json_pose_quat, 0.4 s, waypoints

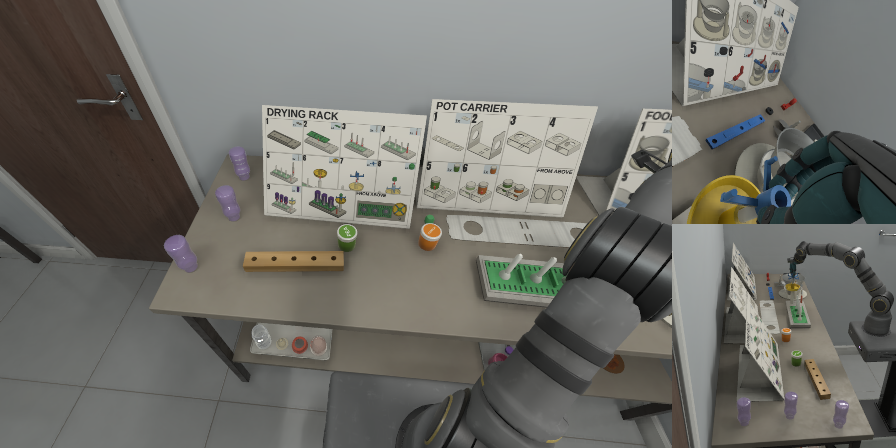R 448 -433 218, 0 0 -100, 17 -98 0, 15, tips 13 27 105, 18 54 105, 4 54 105. Base. Head 5 50. Camera 16 165 679, 64 6 -77, 9 -100 0
{"arm": {"position": [0.448, -0.433, 0.218], "rotation": [0.002, 0.996, 0.087, -0.001], "gripper": 0.015, "thumb": [0.013, 0.027, 0.105], "index": [0.018, 0.054, 0.105], "middle": [0.004, 0.054, 0.105]}, "base": [0.000, 0.000, 0.000], "head": [0.087, 0.873]}

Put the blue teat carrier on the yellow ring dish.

{"arm": {"position": [0.447, -0.433, 0.210], "gripper": 0.000, "thumb": [0.014, 0.039, 0.101], "index": [0.017, 0.046, 0.103], "middle": [0.004, 0.050, 0.103]}, "head": [0.087, 0.874]}
